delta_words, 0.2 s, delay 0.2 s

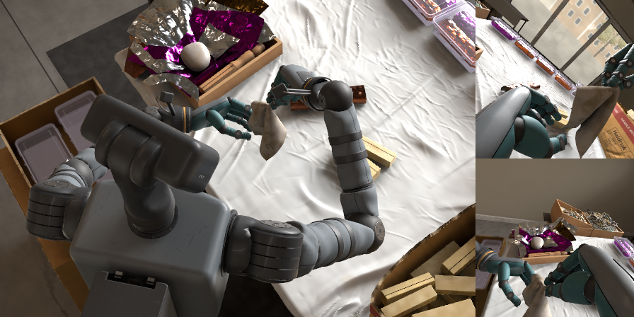R -2 1344 985, -44 90 5, -14 -12 98, 0, tips 15 40 126, 23 52 126, 4 50 126, -13 47 122, -28 49 109. L -58 1457 992, 82 17 -54, -55 0 -83, 22, tips 15 -28 124, 21 -65 125, 4 -66 125, -12 -66 122, -28 -68 109. Camera 1605, -5 85 53, 100 6 0

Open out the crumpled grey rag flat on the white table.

R open 1t501514496i498491497m500496498r500500500l500500500 L right 10 down 1 near 7 tipaway 0 open 1t500500500i500500500m500500500r500500500l500500500
